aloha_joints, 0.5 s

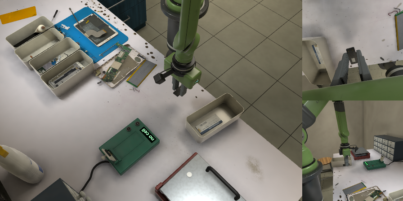R joints -43 41 132 -3 8 39, 215 203 813, 0 0 -100, 5 -100 0, 22. Camera 590 506 1533, -33 -40 -85, -75 66 -2
[-0.758, 0.709, 2.310, -0.047, 0.142, 0.682, 0.22]

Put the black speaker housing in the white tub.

[-0.899, 0.666, 2.201, 0.050, 0.352, 0.694, 0.16]
